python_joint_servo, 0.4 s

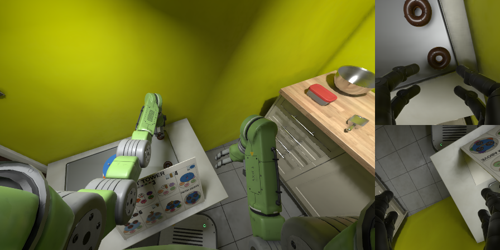R joints -5 -60 94 83 109 161 24, 348 -172 281, 0 0 -100, 0 100 0, 126, tips 18 -74 147, 18 74 147, -18 74 147, -18 -74 147. L joints 2 23 31 33 147 105 -29, 607 219 100, -1 0 -100, 99 12 -1, 54, tips 18 35 147, 18 -35 146, -18 -35 146, -18 35 146. Torso joints 842. Base. Camera 105 6 879, 58 5 -81, 8 -100 0
right.servo_j([-0.094, -1.043, 1.643, 1.447, 1.897, 2.806, 0.420])
right.gripper.move(0.126)
right.move_thumb(0.018, -0.074, 0.147)
right.move_index(0.018, 0.074, 0.147)
right.move_middle(-0.018, 0.074, 0.147)
right.move_ring(-0.018, -0.074, 0.147)
left.servo_j([0.041, 0.408, 0.540, 0.568, 2.559, 1.841, -0.504])
left.gripper.move(0.054)
left.move_thumb(0.018, 0.035, 0.147)
left.move_index(0.018, -0.035, 0.146)
left.move_middle(-0.018, -0.035, 0.146)
left.move_ring(-0.018, 0.035, 0.146)
torso.move(0.842)
base.move(0.000, 0.000, 0.000)

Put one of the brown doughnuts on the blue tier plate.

right.servo_j([-0.094, -1.043, 1.643, 1.446, 1.897, 2.806, 0.420])
left.servo_j([0.063, 0.481, 0.408, 0.557, 2.605, 1.743, -0.186])
left.move_thumb(0.018, 0.034, 0.147)
